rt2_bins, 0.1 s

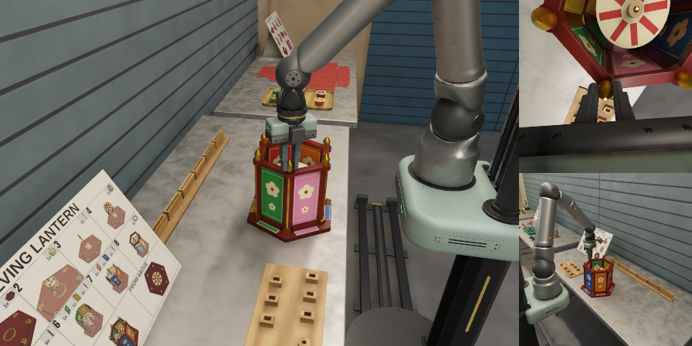R 422 127 1041, 0 0 -100, -87 -50 0, 18. Base. Camera 323 952 1514, 18 -84 -52, -98 -20 0

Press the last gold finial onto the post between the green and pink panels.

0 128 128 126 128 128 128 255 128 128 128
